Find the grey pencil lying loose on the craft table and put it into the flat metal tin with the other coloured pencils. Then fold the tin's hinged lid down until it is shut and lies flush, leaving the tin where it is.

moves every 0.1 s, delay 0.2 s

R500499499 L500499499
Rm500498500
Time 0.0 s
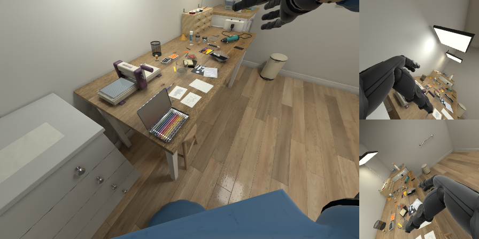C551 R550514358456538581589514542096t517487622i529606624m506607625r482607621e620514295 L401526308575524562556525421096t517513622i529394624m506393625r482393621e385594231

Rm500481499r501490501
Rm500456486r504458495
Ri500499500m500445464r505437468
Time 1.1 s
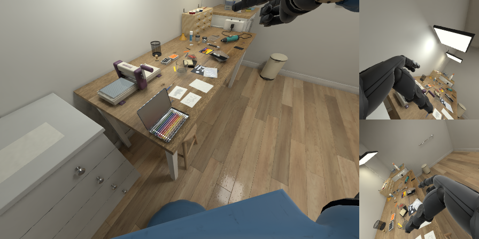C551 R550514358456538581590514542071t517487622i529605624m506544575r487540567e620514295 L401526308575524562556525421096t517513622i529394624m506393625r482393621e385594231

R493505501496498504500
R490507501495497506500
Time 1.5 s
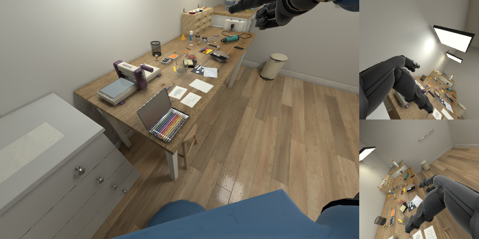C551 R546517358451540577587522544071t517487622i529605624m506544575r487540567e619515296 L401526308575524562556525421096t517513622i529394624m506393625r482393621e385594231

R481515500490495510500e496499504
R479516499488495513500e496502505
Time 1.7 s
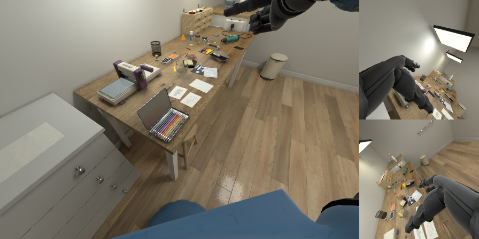C551 R542520358445542573584530546071t517487622i529605624m506544575r487540567e618515296 L401526308575524562556525421096t517513622i529394624m506393625r482393621e385594231

R476516497486494515500e495503506
R473516496484494517500e494504507 L501498499
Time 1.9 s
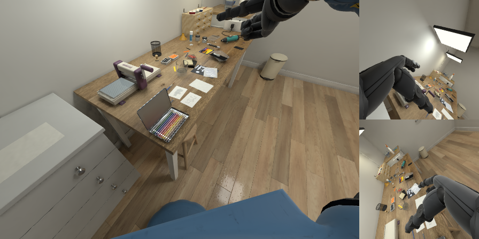C551 R537524358439542567578542545071t517487622i529605624m506544575r487540567e617515297 L401526308575524562556525421096t517513622i529394624m506393625r482393621e385594231

R471516494483495519500e492504508
R469515492481496520500e493504508
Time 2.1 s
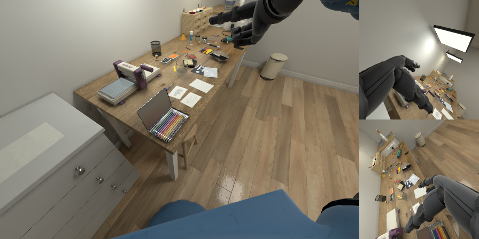C551 R531528357430541559570557543071t517487622i529605624m506544575r487540567e616516299 L401526308575524562556525421096t517513622i529394624m506393625r482393621e385594231

R467511489479496522500e491502508
R465508488477498525500e491506509
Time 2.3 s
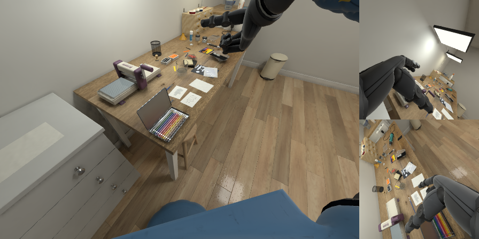C551 R523532355423538551559573535071t517487622i529605624m506544575r487540567e615517300 L401526308575524562556525421096t517513622i529394624m506393625r482393621e385594231

R465504489475500526500e491508509
R464499489473501527500e491507510
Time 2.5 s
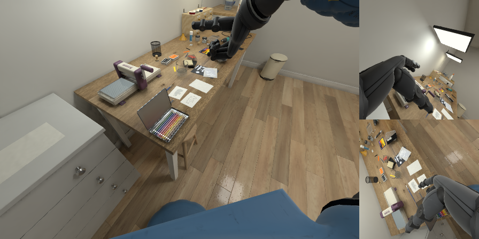C551 R515534353415531543543588521071t517487622i529605624m506544575r487540567e613518303 L401526308575524562556525421096t517513622i529394624m506393625r482393621e385595231

R465492490471502529500e491507509
R467488493469504530500e491508509
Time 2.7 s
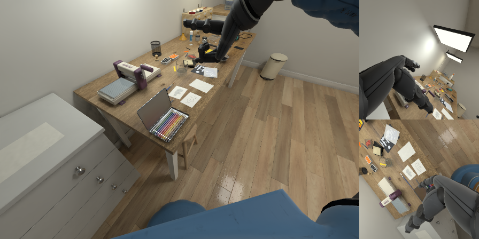C551 R507533350410521539523597501071t517487622i529605624m506544575r487540567e611519304 L401526308575524562556525421096t517513622i529394624m506393625r482393621e385594231

R469482497467507531500e489509510
R472479503465508531500e489510510
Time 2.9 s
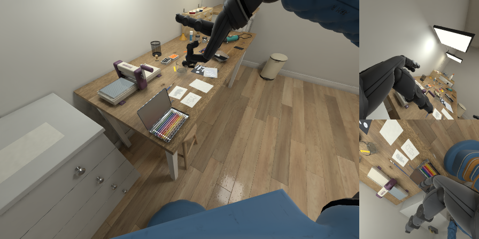C551 R499531349408509538500597477071t517487622i529605624m506544575r487540567e609521306 L401526308575524562556525421096t517513622i529394624m506393625r482393621e385594231

R476475509464510531500e488510510
R481473516462512531500e488512510
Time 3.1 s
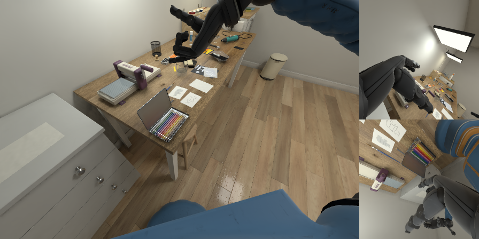C551 R492526350410499543476585452071t517487622i529605624m506544575r487540567e607522308 L401526308575524562556525421096t517513622i529394624m506393625r482393621e385594231

R486474524460513531500e488514510
R491477533459514530500e487514510
